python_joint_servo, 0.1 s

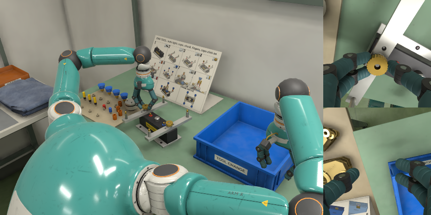R joints 108 111 -53 118 118 -106 -42, 368 -380 184, 0 0 -100, 15 99 0, 51, tips 0 -34 145, 12 34 147, -12 34 147. L joints 116 84 -72 113 -74 95 -17, 464 256 95, -1 1 -100, 28 -96 -2, 20, tips 0 21 145, 12 -16 146, -12 -16 146. Torso joints 381. Camera -286 -602 774, 60 61 -52, 69 -72 -4
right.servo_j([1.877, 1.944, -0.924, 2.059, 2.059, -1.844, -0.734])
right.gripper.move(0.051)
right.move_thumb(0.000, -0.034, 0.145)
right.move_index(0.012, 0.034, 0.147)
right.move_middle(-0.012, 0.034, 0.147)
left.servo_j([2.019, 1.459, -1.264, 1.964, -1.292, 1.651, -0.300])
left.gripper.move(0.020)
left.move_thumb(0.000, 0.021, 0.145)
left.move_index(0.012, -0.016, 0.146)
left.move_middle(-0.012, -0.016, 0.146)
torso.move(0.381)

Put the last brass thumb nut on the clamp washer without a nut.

right.servo_j([1.877, 1.944, -0.925, 2.058, 2.058, -1.844, -0.734])
right.move_middle(-0.012, 0.034, 0.146)
left.servo_j([1.985, 1.453, -1.214, 1.973, -1.315, 1.667, -0.757])
left.gripper.move(0.005)
left.move_thumb(0.000, 0.008, 0.140)
left.move_index(0.012, -0.005, 0.142)
left.move_middle(-0.012, -0.005, 0.142)
